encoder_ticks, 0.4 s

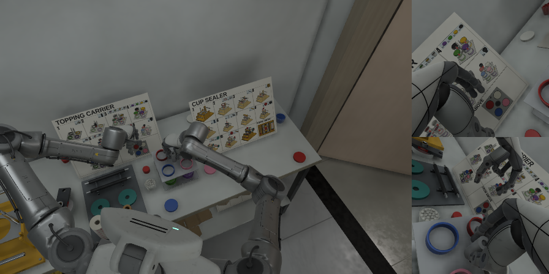R joints 59 22 -53 101 63 -69 4, 602 115 129, -2 4 -100, 27 96 3, 15, tips 15 30 134, 26 61 136, 6 63 135, -11 47 60. L joints 95 75 -118 127 38 -55 106, 617 294 153, 0 0 -100, -98 -18 0, 65, tips 12 -10 134, 26 -91 136, 7 -92 135, -11 -43 71. Torso joints 653. Base. Camera -43 -146 1203, 58 10 -81, 16 -99 -1
2724,2297,1443,3192,2764,1267,2097,15,15,30,134,26,61,136,6,63,135,-11,47,60,3126,2905,710,3492,2480,1422,3251,65,12,-10,134,26,-91,136,7,-92,135,-11,-43,71,653,0,0,2048

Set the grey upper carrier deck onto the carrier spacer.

2706,2294,1432,3185,2748,1283,2087,0,14,43,131,24,52,133,6,57,133,-11,46,61,3126,2905,710,3493,2479,1421,3251,65,12,-10,134,26,-92,136,7,-91,135,-11,-43,71,653,0,0,2048
